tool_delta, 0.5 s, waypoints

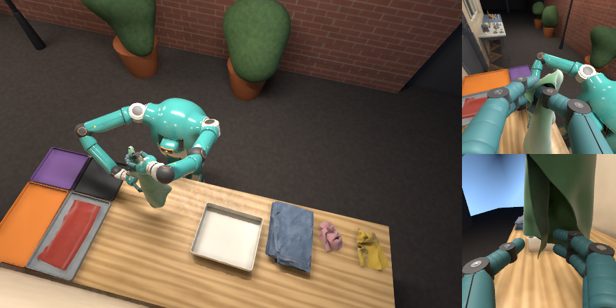R -415 1450 575, 94 -3 -35, -35 -1 -94, 39, tips 0 -29 146, 12 28 147, -12 27 147. L -382 998 523, -76 39 52, 56 0 83, 0, tips 0 0 144, 12 -7 149, -12 -15 143. Base. Camera 2483, 5 87 48, 100 -5 0

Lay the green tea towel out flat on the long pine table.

R499501516499500500498t500502500i500498500m500498500 L500500500t500479486i500528486m500506497 B500500500
